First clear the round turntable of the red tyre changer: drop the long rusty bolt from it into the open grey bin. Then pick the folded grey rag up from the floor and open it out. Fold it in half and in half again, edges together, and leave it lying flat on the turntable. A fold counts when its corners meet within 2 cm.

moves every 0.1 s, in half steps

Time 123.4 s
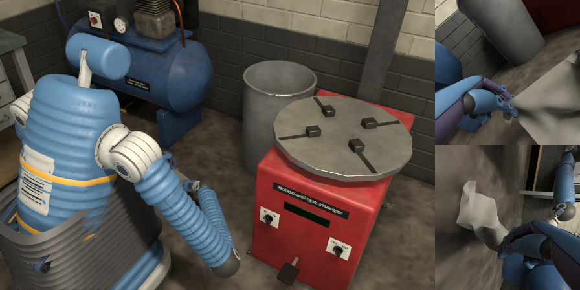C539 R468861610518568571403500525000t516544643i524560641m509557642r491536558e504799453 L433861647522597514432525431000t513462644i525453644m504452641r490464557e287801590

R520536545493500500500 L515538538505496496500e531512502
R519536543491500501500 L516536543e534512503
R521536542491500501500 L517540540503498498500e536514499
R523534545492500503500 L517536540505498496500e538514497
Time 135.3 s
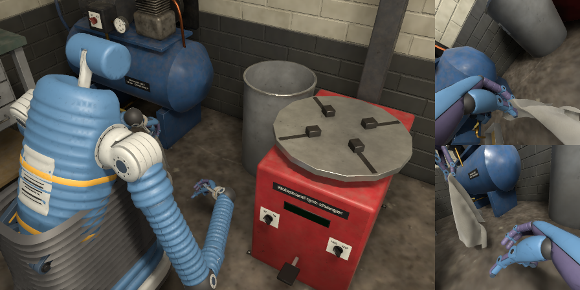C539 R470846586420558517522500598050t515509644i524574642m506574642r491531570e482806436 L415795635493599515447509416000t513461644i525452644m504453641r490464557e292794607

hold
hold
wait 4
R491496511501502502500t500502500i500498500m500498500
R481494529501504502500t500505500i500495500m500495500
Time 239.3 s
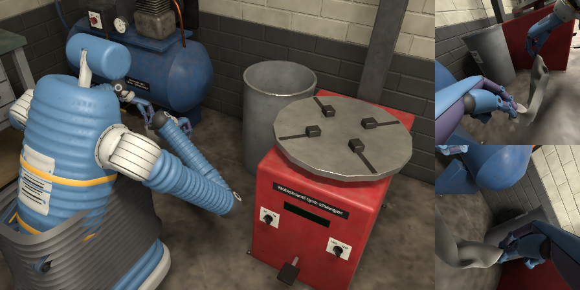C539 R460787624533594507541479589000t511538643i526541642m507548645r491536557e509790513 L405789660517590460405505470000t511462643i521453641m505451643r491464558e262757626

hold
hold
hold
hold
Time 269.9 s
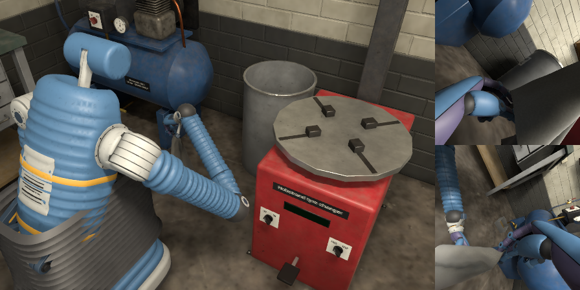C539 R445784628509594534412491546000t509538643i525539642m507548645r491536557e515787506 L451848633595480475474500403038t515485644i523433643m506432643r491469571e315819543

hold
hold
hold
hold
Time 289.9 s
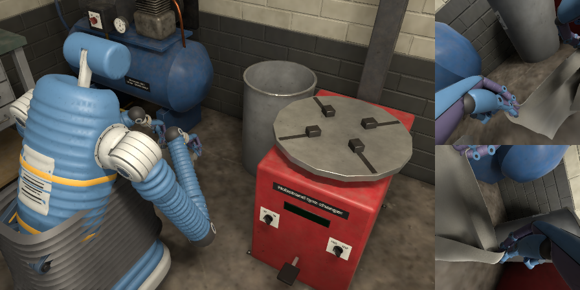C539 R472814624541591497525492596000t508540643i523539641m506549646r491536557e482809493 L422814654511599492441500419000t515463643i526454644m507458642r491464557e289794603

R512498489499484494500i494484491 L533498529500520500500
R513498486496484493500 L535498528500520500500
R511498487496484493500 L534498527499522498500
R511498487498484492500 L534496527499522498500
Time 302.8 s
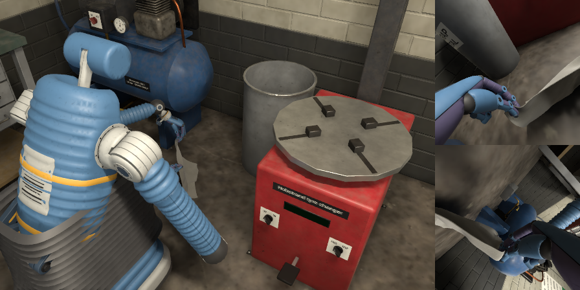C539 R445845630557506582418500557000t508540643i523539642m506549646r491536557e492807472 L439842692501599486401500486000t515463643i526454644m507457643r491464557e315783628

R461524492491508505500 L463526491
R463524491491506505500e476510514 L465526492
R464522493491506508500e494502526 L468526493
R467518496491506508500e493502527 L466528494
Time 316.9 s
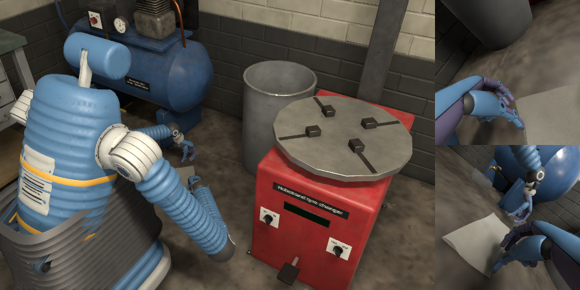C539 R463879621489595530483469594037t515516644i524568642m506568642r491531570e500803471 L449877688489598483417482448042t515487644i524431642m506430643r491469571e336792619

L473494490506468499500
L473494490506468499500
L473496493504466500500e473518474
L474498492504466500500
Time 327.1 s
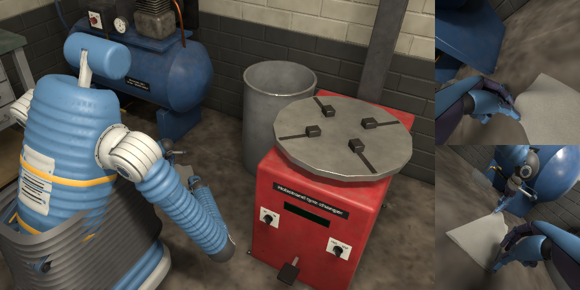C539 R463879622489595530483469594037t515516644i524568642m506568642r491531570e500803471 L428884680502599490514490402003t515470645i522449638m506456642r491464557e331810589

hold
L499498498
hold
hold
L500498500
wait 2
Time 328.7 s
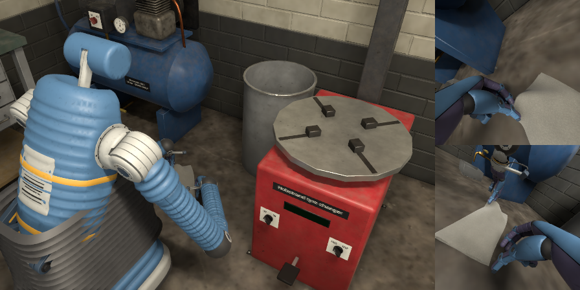C539 R470884625473595514500485599037t515516644i524568642m506568642r491531570e496805478 L428884680502599490514490402003t515470645i522449638m506456642r491464557e331810589

R514506517476512539500e471512538
R508496518479510544500e470510540
R502486520481508548500e470508540
R496476521485508550500e468508541
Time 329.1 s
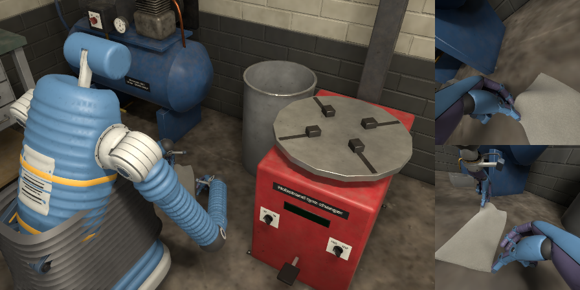C539 R471884628444583504509501600037t515516644i524568642m506568642r491531570e491807486 L428884680502599490514490402003t515470645i522449638m506456642r491464557e331810589

R493468520490506554500e468508541
R495458524495504556500e470506540
R496450525501504555500e470504540
R497448523504504551500e472504535
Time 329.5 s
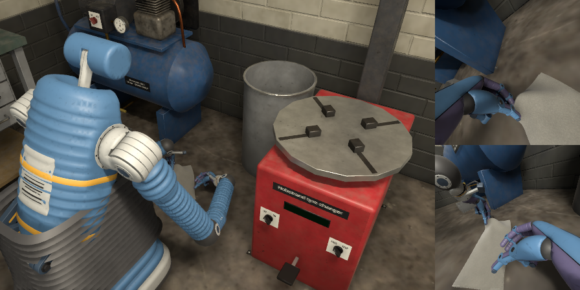C539 R468875633417555505511508599037t515516644i524568642m506568642r491531570e485808494 L428885680502599490514490402003t515470645i522449638m506456642r491464557e331810589

R500446521506504547500e474502531
R502450520509504543500e476502530
R506454515510504538500e480502525
R507458512511504531500e482500522
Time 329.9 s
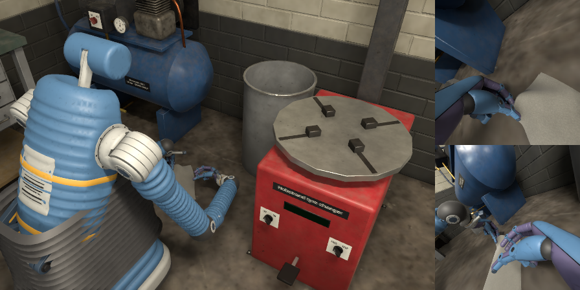C539 R468864637404526510512504599037t515516644i524568642m506568642r491531570e480809500 L428885680502599490514490402003t515470645i522449638m506456642r491464557e331810589

R507468508509504523500e487500517
R504478507506504515500
R501490502
hold
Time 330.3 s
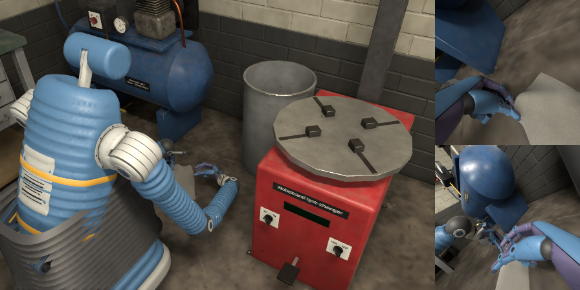C539 R469859639402515514514500599037t515516644i524568642m506568642r491531570e478809502 L428885680502599490514490402003t515470645i522449638m506456642r491464557e331810589

hold
R500496500
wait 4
R497498499
hold
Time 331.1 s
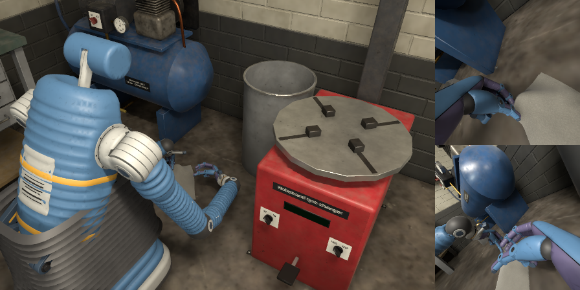C539 R469859639402515514514500599037t515516644i524568642m506568642r491531570e478809502 L428885680502599490514490402003t515470645i522449638m506456642r491464557e331810589

hold
hold
L501486495503502501500
L502474487506504503500
L504464479508504507500
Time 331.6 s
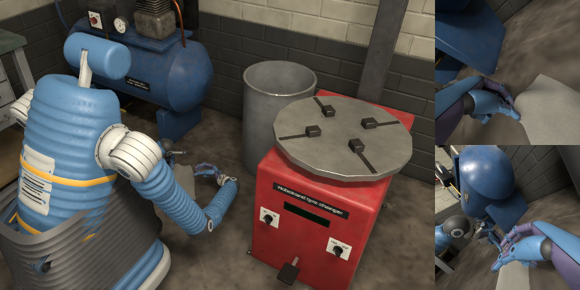C539 R469859639402515514514500599037t515516644i524568642m506568642r491531570e478809502 L428882679501600492513492401003t515470645i522449638m506456642r491464557e330810588

L507456475511504507500
L507452473511506507500
R500496500 L506454471511506507500e483502494
L505456472512506509500
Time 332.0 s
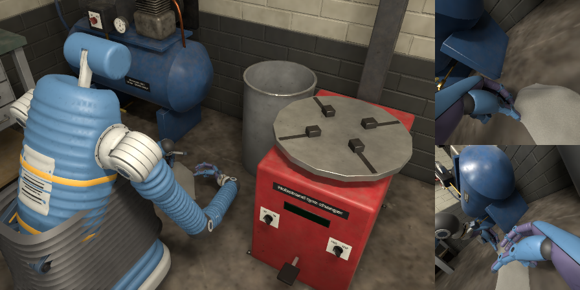C539 R469859639402515514514500599037t515516644i524568642m506568642r491531570e478809502 L429874674496600500509501400003t515470645i522449639m506456642r491464557e327811586

L503456473512506509500
L503454473511506507500
L503452473511506507500
L504452470509508508500
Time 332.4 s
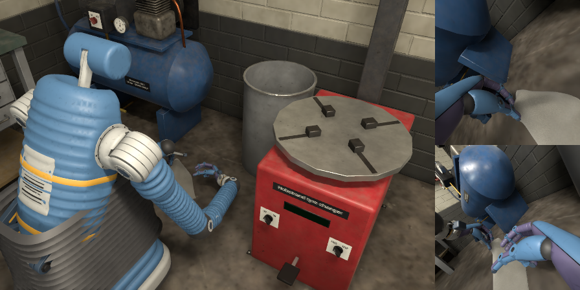C539 R469859639402515514514500599037t515516644i524568642m506568642r491531570e478809502 L429865669490599509505510401003t516470645i522449639m506456642r491464557e324811584

L504452467508508509500
L504452470508506509500e490498503
L505454472509506508500i498509496
L502452476509506508500
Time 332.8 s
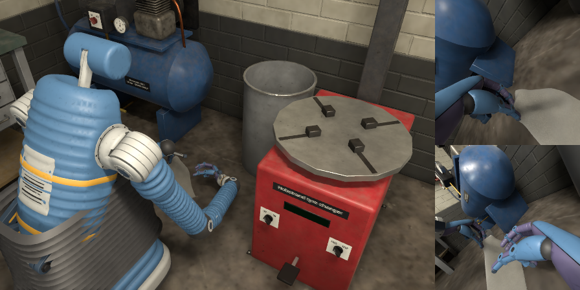C539 R469859639402515514514500599037t515516644i524568642m506568642r491531570e478809502 L429855663485597517499517401003t516470645i522449639m506456642r491464557e321811584

L500454472508508509500
L499452475508508509500
L500452472507506508500
L500456477507506508500e492496507
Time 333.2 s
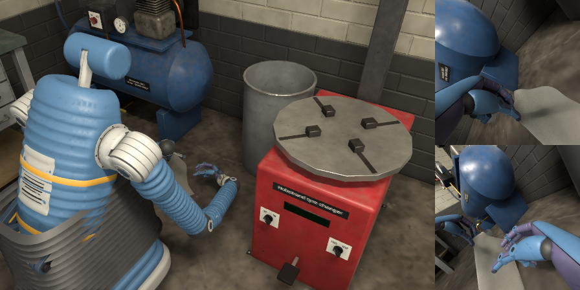C539 R469859639402515514514500599037t515516644i524568642m506568642r491531570e478809502 L429846658481595523492522403003t516470645i522449639m506456642r491464557e319811584

L500464479507506508500e492494509
L500472484506504506500
L499480487
L499488494
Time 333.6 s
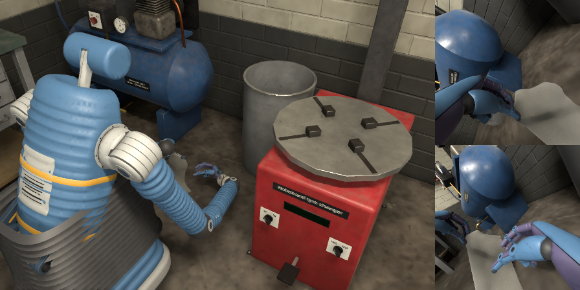C539 R469859639402515514514500599037t515516644i524568642m506568642r491531570e478809502 L428840654478594528489526404003t516470645i522449639m506456642r491464557e318810585

hold
hold
hold
L500496500
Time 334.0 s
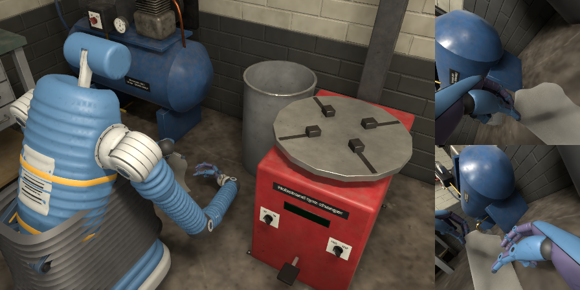C539 R469859639402515514514500599037t515516644i524568642m506568642r491531570e478809502 L428840654478594528489526404003t516470645i522449639m506456642r491464557e318810585

hold
hold
hold
hold
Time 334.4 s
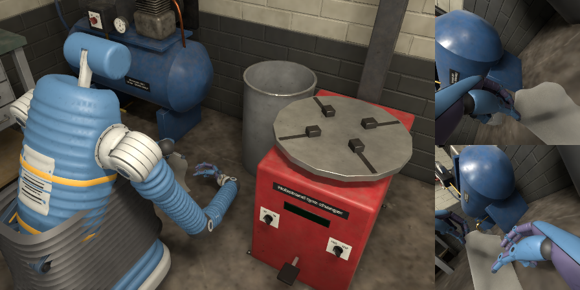C539 R469859639402515514514500599037t515516644i524568642m506568642r491531570e478809502 L428840654478594528489526404003t516470645i522449639m506456642r491464557e318810585

hold
hold
hold
hold
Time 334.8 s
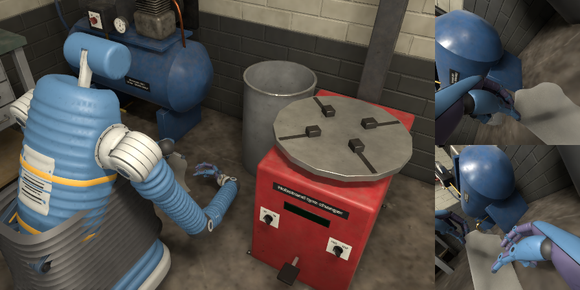C539 R469859639402515514514500599037t515516644i524568642m506568642r491531570e478809502 L428840654478594528489526404003t516470645i522449639m506456642r491464557e318810585

L500494500501502502500
R502494499499498503500 L502484499501504502500
R502490499 L503472498501506502500
R503486498501498502500 L505460497501508502500
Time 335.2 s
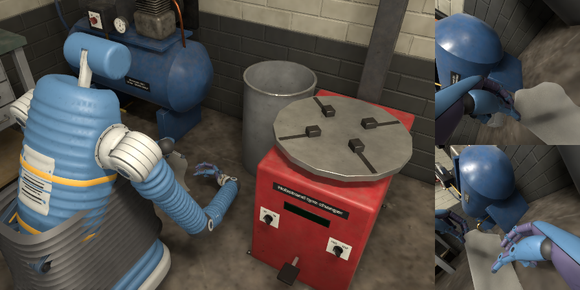C539 R469858639402513513513501599037t515516644i524568642m506568642r491531570e479809503 L429837654477593529486526404002t516470645i522449639m506456642r491464557e318810586

R504484495501498502500 L506454494502510503500
R504482495500496504500 L508448493500512504500e498490524
R504482495500496504500 L510446494501512506500e500490528
R504482495500496504500 L509444495501512506500e502490527
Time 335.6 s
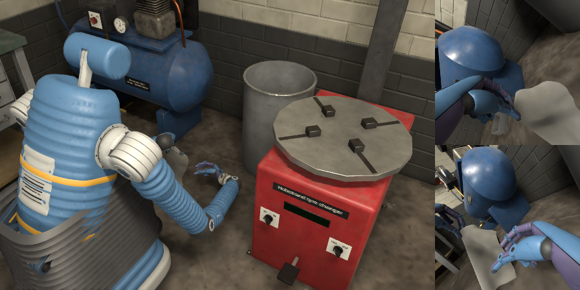C539 R470855638401511511511500599037t515516644i524568642m506568642r491531570e480808502 L430827653477592532478527406002t516470645i522449639m506456642r491464557e317808591

R502482496500498504500 L506446494500512504500e499490522
R502482499500498504500 L504450495500512504500
R502484496500496504500 L507454496500512504500
R504486495500496504500 L507464496503518505500
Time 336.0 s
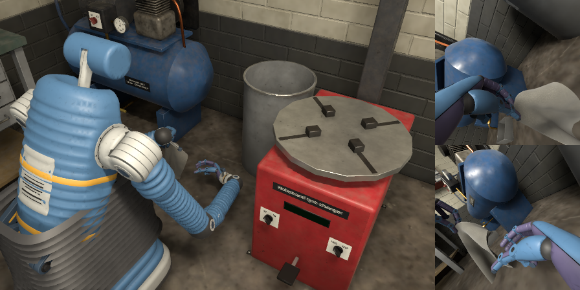C539 R471852637401508509509501600037t515516644i524568642m506568642r491531570e480808503 L432817652477591534469526409002t516470645i522449639m506456642r491464557e318806595

R504484495500496504500 L507470496505522504500
R503482498 L504478495505526504500
R503480498500498504500 L505480497505528504500
R505482497500498504500 L504484495505528504500e463478528
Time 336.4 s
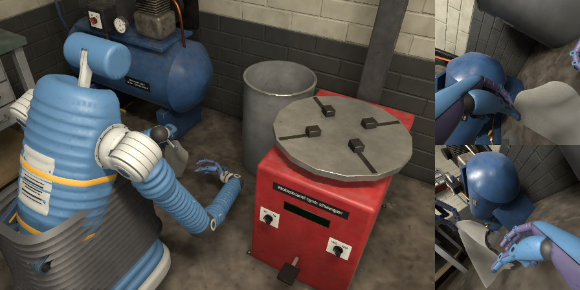C539 R472849636400505507507501600037t515516644i524568642m506568642r491531570e481808502 L433813652480589541452528417002t516470645i522448639m506456642r491464557e313803599

R504482495500496504500 L504482495506528503500
R504482495500496504500 L503484498504528502500
R502484496500496504500 L503486498504526502500
R505486497 L503486498505526504500
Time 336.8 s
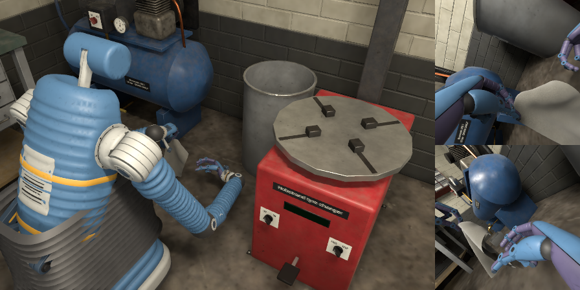C539 R472846635400502504504501600037t515516644i524568642m506568642r491531570e482807503 L435810652487587548436529429002t516469645i522448639m506456642r491464557e306799605

R503484498499498503500 L504486495505528504500
R504482495500496504500 L502484496505528504500
R504482495500496504500 L504484495505528501500e464470530
R504484495500496504500 L505486497505528501500
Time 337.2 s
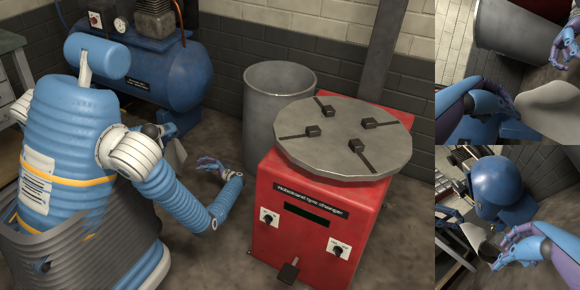C539 R473843634400500502502501600037t515516644i524568642m506568642r491531570e483807503 L436807651494584553422530445002t516469645i522448639m506456642r491464557e299793611

R502484496 L506486499505528504500
R504482495500498504500 L506484499505528504500
R506480494500498504500 L503482498505528504500
R504482495500496504500 L502484496504528502500
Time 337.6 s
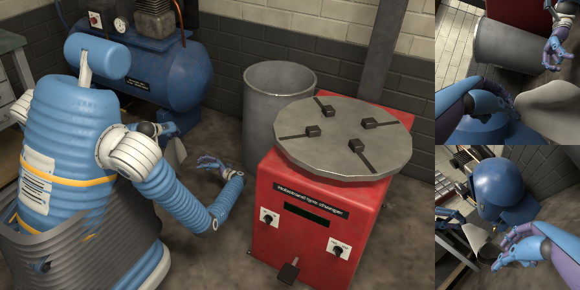C539 R474840633400497500500501600037t515516644i524568642m506568642r491531570e483807502 L438805651503582557412529463002t516469645i522448639m506456642r491464557e293787617

R504482495500496504500 L503484498504528502500
R502482496500496504500 L504484500505528504500
R502482496500498504500 L504486500505528504500
R503484498500498504500 L503486501504524502500e476458530
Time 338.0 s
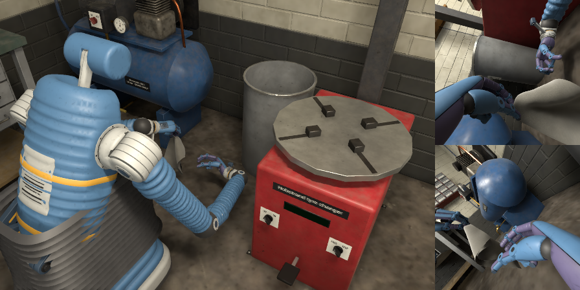C539 R475837633400494498498501600037t515516644i524568642m506568642r491531570e484807502 L439802651512580559406528482002t516469645i522448639m506456642r491464557e288779623

R502488496 L501490497504520502500
R501488497501498502500 L502490499504516502500
R501490497 L501492497501512502500
hold
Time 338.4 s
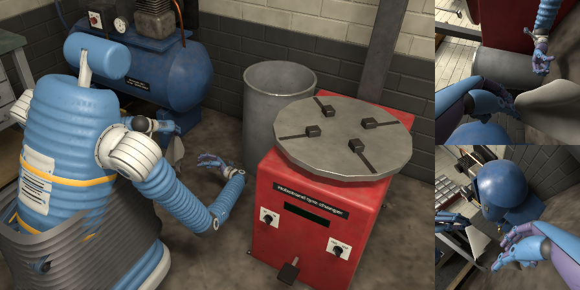C539 R475835632400492497497500600037t515516644i524568642m506568642r491531570e484807502 L440801650518579559404526494002t516469645i522448639m506456642r491464557e285774627

L500494500500502500500
hold
hold
hold
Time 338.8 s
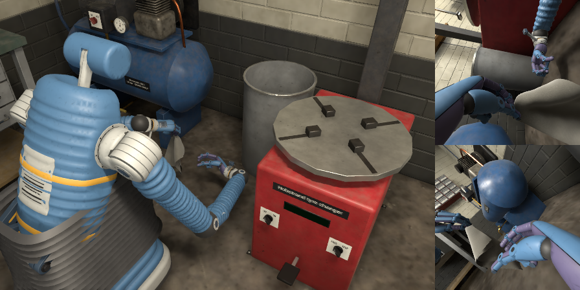C539 R475835632400492497497500600037t515516644i524568642m506568642r491531570e484806502 L440801651518579558404526495002t516469645i522448639m506456642r491464557e285773627

hold
hold
hold
hold
hold
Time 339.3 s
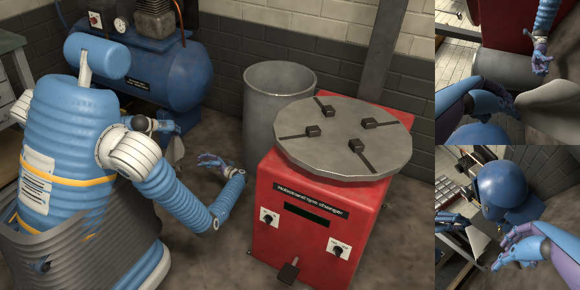C539 R475835632400492497497500600037t515516644i524568642m506568642r491531570e484806502 L440801651518579558404526495002t516469645i522448639m506456642r491464557e285773627

hold
hold
hold
hold
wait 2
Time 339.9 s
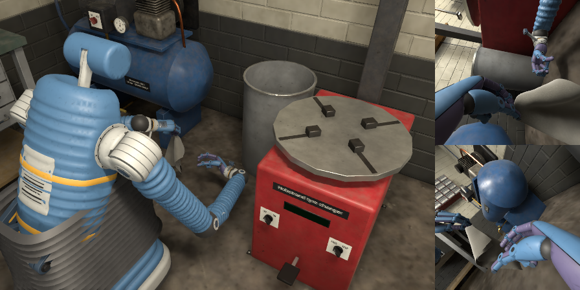C539 R475835632400492497497500600037t515516644i524568642m506568642r491531570e484806502 L440801651518579558404526495002t516469645i522448639m506456642r491464557e285773627

hold
hold
hold
hold
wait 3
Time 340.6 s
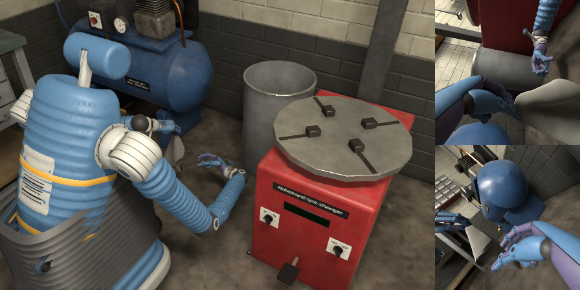C539 R475835632400492497497500600037t515516644i524568642m506568642r491531570e484806502 L440801651518579558404526495002t516469645i522448639m506456642r491464557e285773627

hold
hold
hold
hold
L502496499e501512490
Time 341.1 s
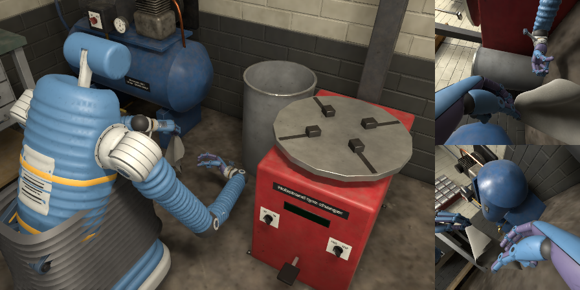C539 R475835632400492497497500600037t515516644i524568642m506568642r491531570e484806502 L440801651518579558404526495002t516469645i522448639m506456642r491464557e285773627

Le505534469
Le509552451
L499498498e510558441
R500496500 Le513558439
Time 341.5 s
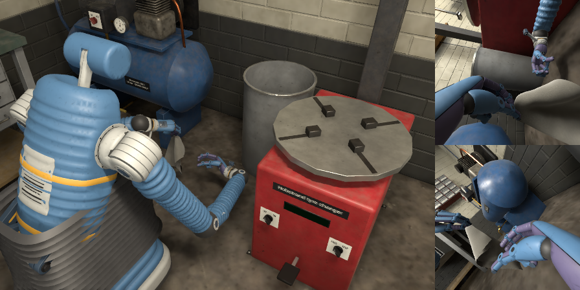C539 R475835632400492497497500600037t515516644i524568642m506568642r491531570e484806502 L440801650518579558404526495002t516469645i522448639m506456642r491464557e286782619

Le517558437
Le520556435
Le524556433
Le529554430
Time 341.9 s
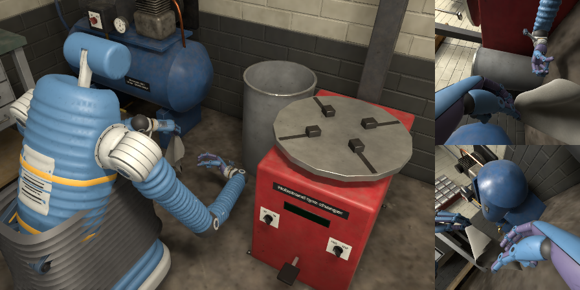C539 R475835632400492497497500600037t515516644i524568642m506568642r491531570e484806502 L440801651518579558404526495002t516469645i522448639m506456642r491464557e290793606

Le527548436
hold
Le508512486
hold
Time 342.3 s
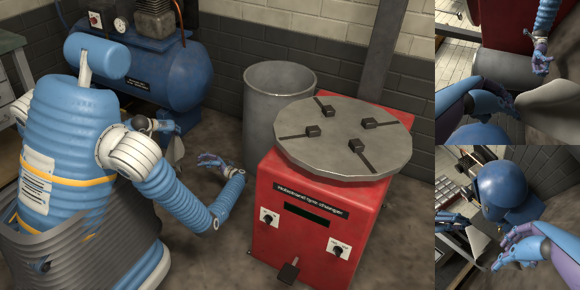C539 R475835632400492497497500600037t515516644i524568642m506568642r491531570e484806502 L440801650518579558404526495002t516469645i522448639m506456642r491464557e293799597

hold
hold
hold
hold
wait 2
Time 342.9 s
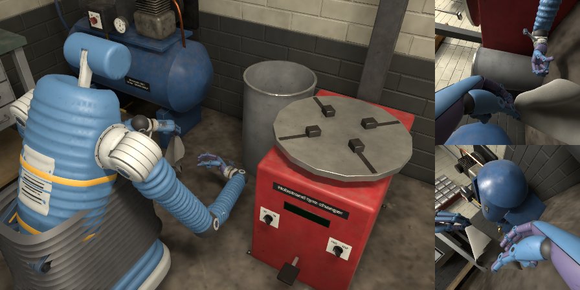C539 R475835632400492497497500600037t515516644i524568642m506568642r491531570e484807502 L440801650518579558404526495002t516469645i522448639m506456642r491464557e293800597

R498496501499498503500t500495500i500503500m500503500 L501496497500508500500
R498494501499494503500t500492499i500506500m500506500 L502496496500514500500
R500494500499492503500t500489499i500509500m500509500 L506496494498520501500
R499494498499492503500m500507500 L508496491498524504500
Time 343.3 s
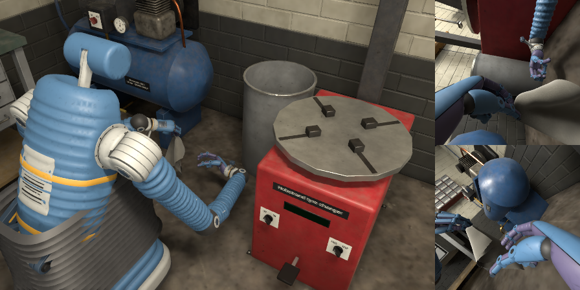C539 R475835632401490493492501600053t515508644i524575642m506575642r491531570e485806505 L441801649524580556403525505002t516469645i522448639m506456642r491464557e290796601

R497494499499490503500i500504500 L508496491498528504500
R498492501499490503500 L508496491497528502500
R499492503500490504500 L508496493497528502500
R499494503500490504500 L508496493497528502500
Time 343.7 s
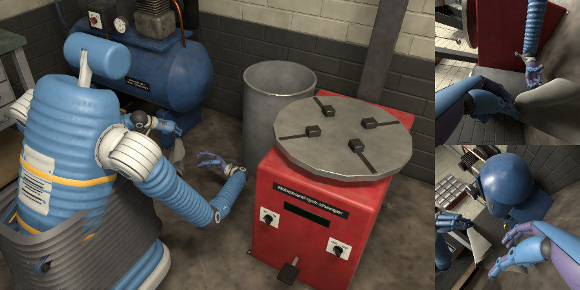C539 R475834632402487486485501599058t515505643i524578642m506578642r491531570e486804509 L443801647532581549406523523002t516469645i522448639m506456642r491464557e286787613

R499494503499490503500 L508496493497528502500
R500492500499490503500 L508496491497528502500
R500492500499492503500 L508494491498530501500
R498492501500492504500e508488521 L508494491497530502500
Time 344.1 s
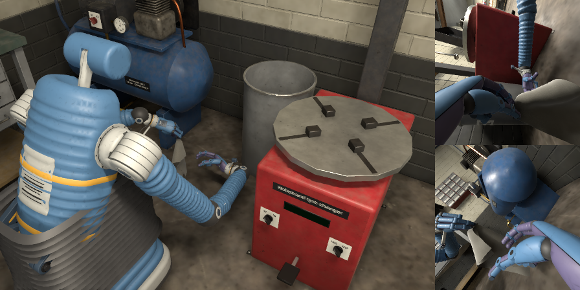C539 R475833632403485480479501598058t515505643i524578642m506578642r491531570e487802513 L445801645540582541412522542002t516469645i522448639m506456642r491464557e284777623

R498492501500490504500 L509494492497528502500
R500490500499490503500 L510496494497528502500
R499492498498490504500 L511496491498528504500
R497492499499490503500 L509496492498528504500
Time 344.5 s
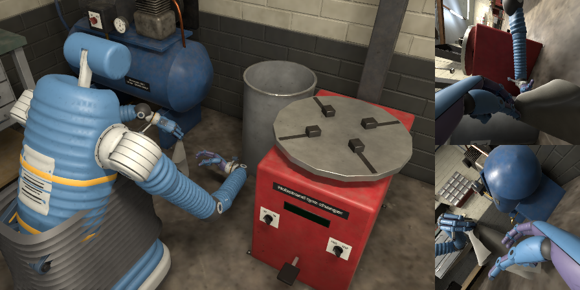C539 R474832632406481473472501596058t515505643i524578642m506578642r491531570e488800517 L448801642545584531421521558002t516469645i522448639m506456642r491464557e285768632

R498494501499492503500 L509496492497524502500
R498494501499492503500 L508496493498520501500
R500496500499494503500 L506496494498516501500
R500494500501496502500 L506494494498512501500
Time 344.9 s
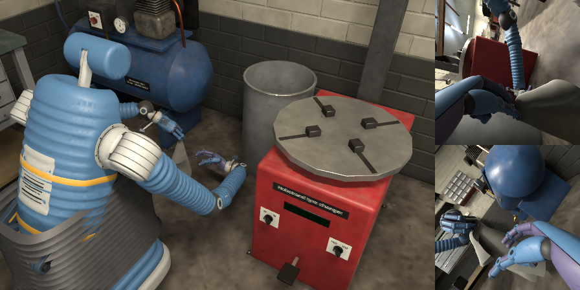C539 R474831632407480468468501595058t515505643i524578642m506578642r491531570e488798521 L449801641548584524430521568002t516469645i522448639m506456642r491464557e288764636

R500496500
hold
L500498500500502500500
hold
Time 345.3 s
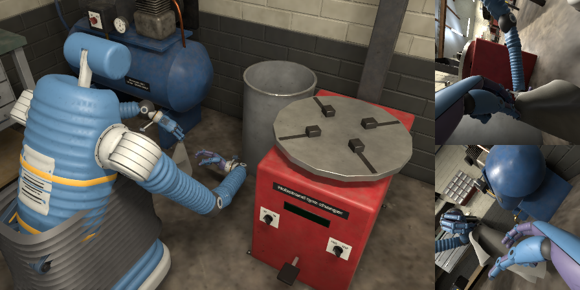C539 R474831632408480468467500594058t515505643i524578642m506578642r491531570e488798522 L449801641549585522431521569002t516469645i522448639m506456642r491464557e289764637

hold
hold
hold
hold
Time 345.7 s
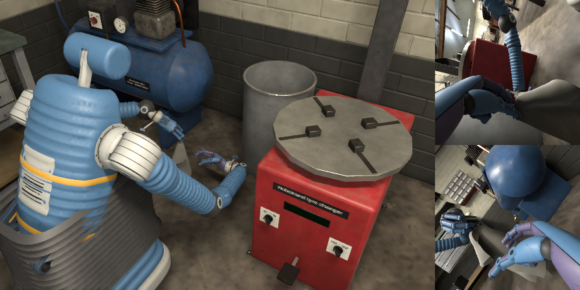C539 R474831632408480468467500594058t515505643i524578642m506578642r491531570e488798522 L449801641549585522431521569002t516469645i522448639m506456642r491464557e289764637

hold
hold
hold
hold
